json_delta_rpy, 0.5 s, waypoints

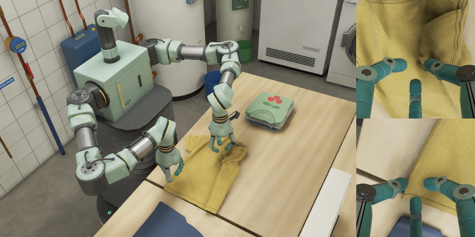R 404 -180 848, 0 0 -100, 100 -4 0, 26, tips 0 -21 147, 18 11 147, -18 11 147. L 504 33 861, 0 0 -100, 98 22 0, 28, tips 0 22 146, 19 -12 147, -19 -11 147. Base. Camera 1004 -841 1900, -47 59 -65, 82 56 -9

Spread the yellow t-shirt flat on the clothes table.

{"right": {"position": {"x": 0.0, "y": 0.0, "z": 0.1}, "thumb": {"thumb_x": 0.0, "thumb_y": -0.1, "thumb_z": 0.0}, "index": {"index_x": -0.1, "index_y": -0.4, "index_z": 0.2}, "middle": {"middle_x": 0.0, "middle_y": 0.2, "middle_z": -0.1}}, "left": {"position": {"x": -33.9, "y": 3.0, "z": 14.8}, "rotation": {"roll": 0.1, "pitch": 0.0, "yaw": 16.2}, "thumb": {"thumb_x": 0.0, "thumb_y": 0.3, "thumb_z": 0.1}, "index": {"index_x": 0.3, "index_y": 0.1, "index_z": 0.2}, "middle": {"middle_x": -0.3, "middle_y": 0.0, "middle_z": 0.1}}}
